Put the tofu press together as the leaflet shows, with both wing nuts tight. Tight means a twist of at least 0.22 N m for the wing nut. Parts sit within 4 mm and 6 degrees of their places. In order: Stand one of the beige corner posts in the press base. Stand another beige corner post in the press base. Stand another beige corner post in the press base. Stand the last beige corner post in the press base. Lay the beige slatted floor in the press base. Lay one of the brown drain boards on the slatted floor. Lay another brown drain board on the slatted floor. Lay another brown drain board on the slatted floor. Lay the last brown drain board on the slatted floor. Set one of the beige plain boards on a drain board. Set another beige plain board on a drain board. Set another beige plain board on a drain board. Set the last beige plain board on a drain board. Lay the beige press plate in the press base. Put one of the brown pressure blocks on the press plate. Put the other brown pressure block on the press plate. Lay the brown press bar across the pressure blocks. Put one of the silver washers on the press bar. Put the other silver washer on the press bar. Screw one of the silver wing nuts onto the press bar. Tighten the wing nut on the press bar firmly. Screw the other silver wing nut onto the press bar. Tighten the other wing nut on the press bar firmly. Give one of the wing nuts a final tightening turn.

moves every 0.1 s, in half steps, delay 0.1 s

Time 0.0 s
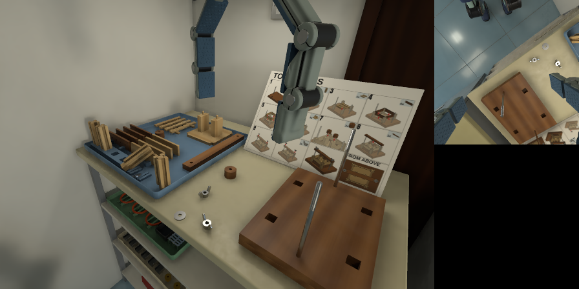C527 R506519308500600499451501587138e434418268

hold
B501502500
B503505500
B505511500
B508517500
B510522500
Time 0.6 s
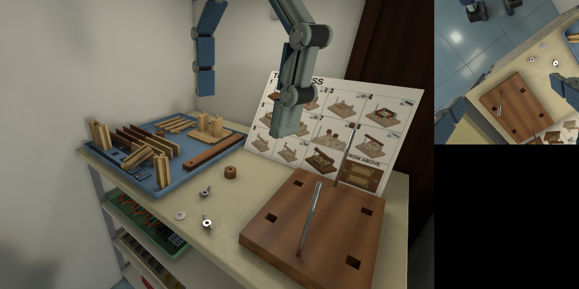C527 R506519311500600499451501587138e434418271

B512525500
B514529499
B516532499
B517534500
B517535500
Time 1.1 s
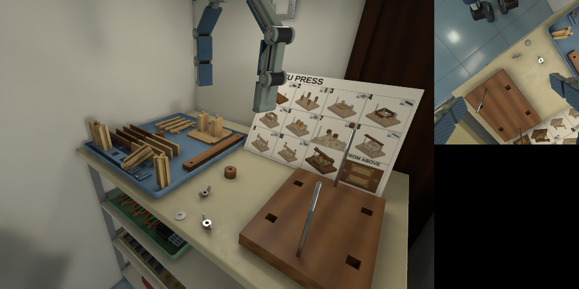C527 R505519329500600499451501587138e433418287

B517535500
B516535500
B516533500
B515531499
B514528499
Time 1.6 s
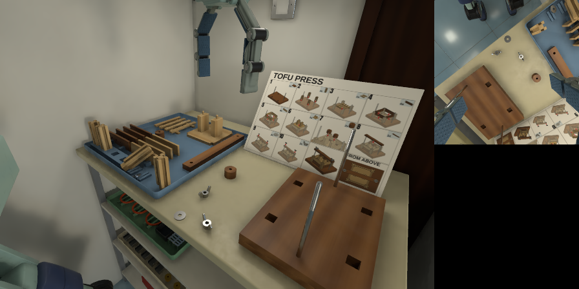C527 R503519350500600499451501587138e431418308

B512525500
B509520500
B507515500
B505509500
B502504500
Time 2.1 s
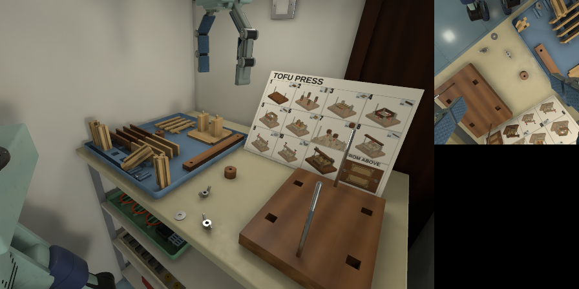C527 R503519362500600499451501587138e430418322

hold
hold
hold
hold
R479504513500500502500
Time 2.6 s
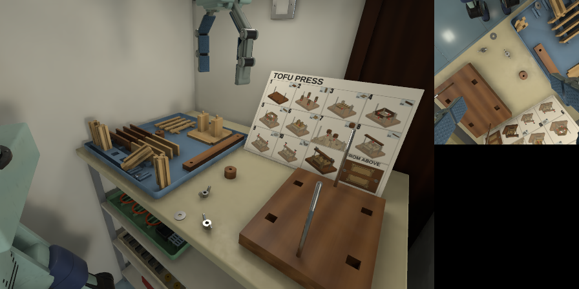C527 R503519363500600499451501587138e430418323

R456512528500498506460
R438528539499496510460
R427544544499496514460
R425554544499496514460
R423560544499496516460
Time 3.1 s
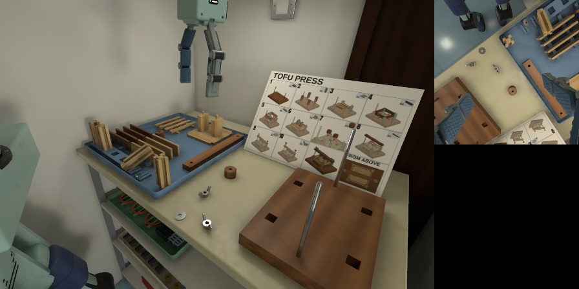C527 R488526372492600498449497586113e429418325

R424560542499496518460
R425558544499496518460
R425558542499496518460
R430560540501496516473
R432564540501496516500
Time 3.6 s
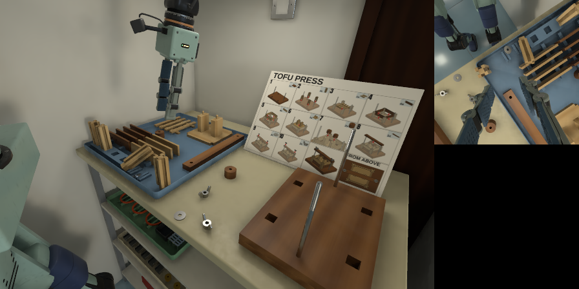C527 R467543383476597496447491584041e434422334

R432566540499496516500
R438572539499496516500
R446576535499496514500
R467566524499498510500
R481554513
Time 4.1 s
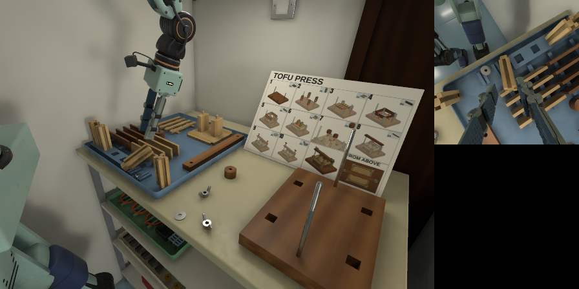C527 R450563394463593493445485582036e442431348

R496532504
R500512500502500500500
hold
R500500500
R500500500
hold
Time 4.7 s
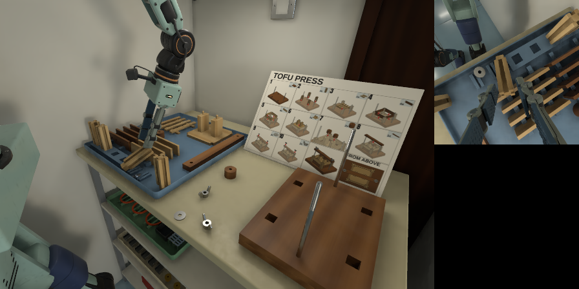C527 R449569395462592493445483582036e446435353

R500502500
R498512498
R494526496
R486542495498500500500
R480550495
R482542497
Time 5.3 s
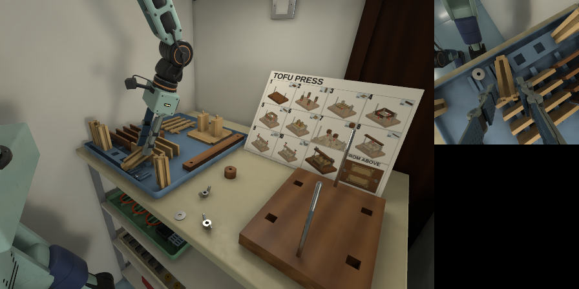C527 R447576394462592492445484582036e447438355

R490526497
R494512500
hold
hold
R502498498500500500478
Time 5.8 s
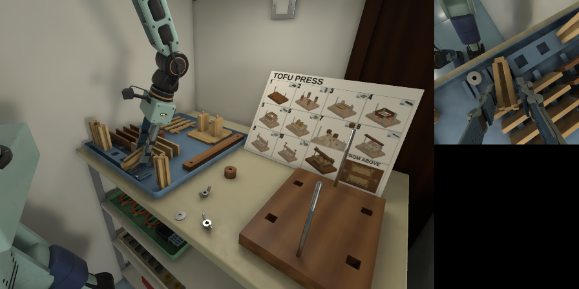C527 R445581394462592492445484582036e449441358

hold
R500500500
hold
hold
hold
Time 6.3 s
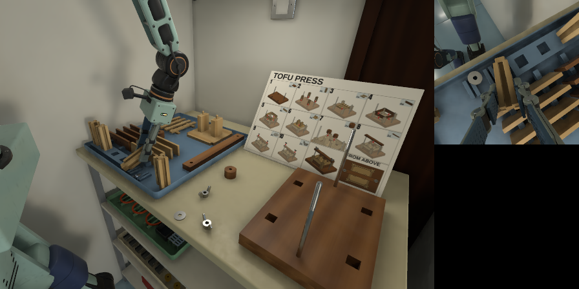C527 R445581393462592492445484582027e449441358

R500498500
R500484500
R498466500
R500448502
R500438502
R500458500
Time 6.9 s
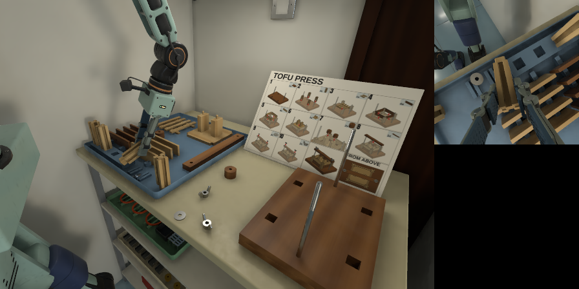C527 R445574394462592493445484582027e446437355

hold
hold
hold
R522484499502498496500
R548468497504498492500
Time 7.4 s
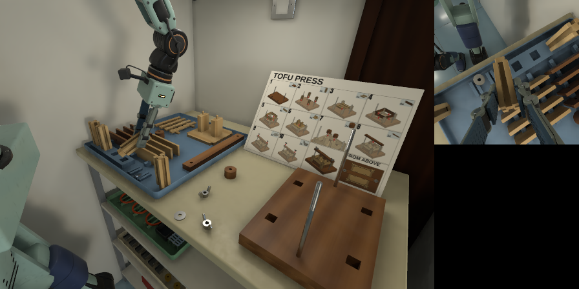C527 R445568394462592492445484582027e444434352

R579470490507498490500
R599482486509498486500
R607490484509498484500
R603496480509496482500
R603500480511496481500
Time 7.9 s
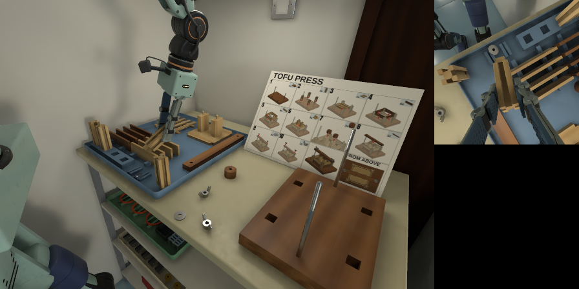C527 R467562391472596498442485580027e446431346

R605502478511496479500
R608502476511496479500
R606500476511498481500
R606500472513498481500
R606498470513496479500
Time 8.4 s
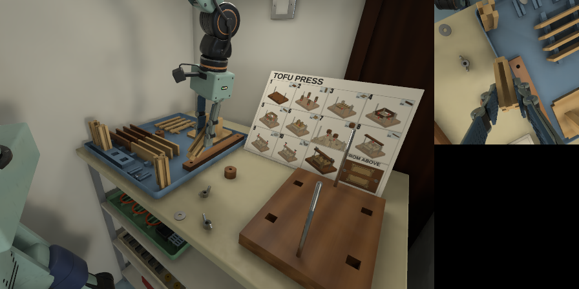C527 R495562385489599508437487576027e452432340

R604496466513496479500
R604496466513496479500
R602498462513496479500
R600498460513496479500
R597498457515496479500
